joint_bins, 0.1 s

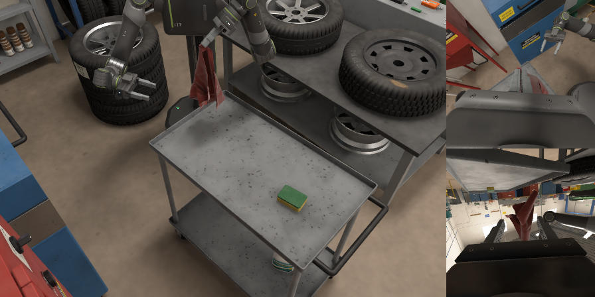R joints 29 25 94 98 -79 126, 567 -132 955, 17 97 -18, -98 18 0, 70. L joints 73 28 95 74 -108 -29, 595 119 1212, 39 -68 -62, -91 -21 -34, 2. Torso joints 618. Camera 1772 280 2001, -65 -6 -76, -6 100 -3

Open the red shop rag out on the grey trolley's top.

128 128 128 128 128 128 161 127 129 129 128 129 117 9 128
